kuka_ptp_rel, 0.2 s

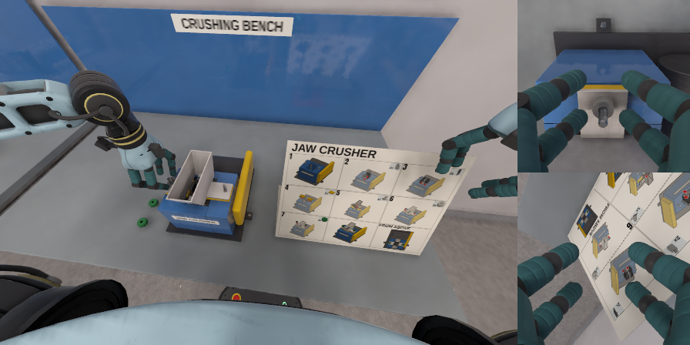R joints 144 81 -109 121 116 -115 15, 331 -332 314, 0 -1 -100, 87 49 0, 36, tips 19 -26 131, 19 26 131, -19 26 131, -19 -26 131. L joints -22 113 27 129 -71 79 44, 366 282 181, 0 0 -100, 100 -4 0, 26, tips 19 21 131, 19 -21 131, -19 -21 131, -19 21 131. Torso joints 637. Camera 127 6 550, 60 5 -80, 9 -100 0

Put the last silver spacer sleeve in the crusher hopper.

R: PTP_REL {A1 -0.02, A2 -0.05, A3 -0.01, A4 -0.04, A5 0.00, A6 0.02, A7 0.00}
R: GRIP(36.8)
L: PTP_REL {A1 1.43, A2 -0.18, A3 0.39, A4 -3.56, A5 1.57, A6 2.71, A7 -3.43}
L: GRIP(25.3)
